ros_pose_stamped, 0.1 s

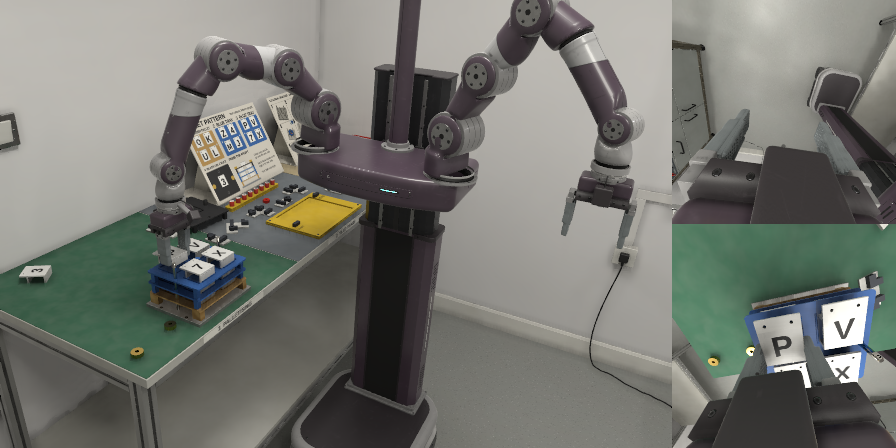R 435 -360 135, 0 -1 -100, -100 2 0, 52. L 174 528 324, 0 0 -100, 0 -100 0, 94. Base. Camera 1338 548 817, -80 -42 -43, -48 88 4
right_pose: {position: {x: 0.4349, y: -0.3596, z: 0.1350}, orientation: {x: 0.699, y: -0.715, z: 0.002, w: 0.002}}
right_gripper: {position: 0.0521}
left_pose: {position: {x: 0.1742, y: 0.5284, z: 0.3236}, orientation: {x: 1.000, y: 0.000, z: -0.001, w: 0.001}}
left_gripper: {position: 0.0940}
base: {forward: 0.0000, left: 0.0000, turn_left: 0.000}

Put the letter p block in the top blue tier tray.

right_pose: {position: {x: 0.4345, y: -0.3592, z: 0.1318}, orientation: {x: 0.699, y: -0.715, z: 0.002, w: 0.002}}
right_gripper: {position: 0.0422}
left_pose: {position: {x: 0.1741, y: 0.5284, z: 0.3236}, orientation: {x: 1.000, y: 0.000, z: 0.000, w: 0.001}}
base: {forward: -0.0001, left: 0.0000, turn_left: 0.000}
